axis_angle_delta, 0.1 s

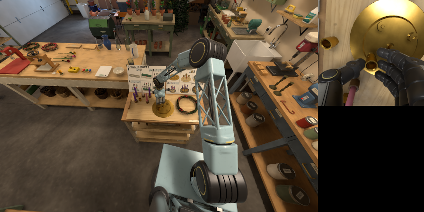R 661 374 84, 0 0 -100, -91 -42 0, 25, tips 0 -24 175, 30 21 176, 0 24 178, -30 21 176. Camera 10 221 964, 55 13 -83, 23 -97 0

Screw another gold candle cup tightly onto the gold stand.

position: -0.1 0.0 0.0; rotation: 0.00 0.00 -1.00 2.8; gripper: 0.9; thumb: 0.0 2.2 -0.9; index: 0.0 -0.9 -0.3; middle: 0.0 -1.4 -0.5; ring: 0.0 -0.9 -0.3
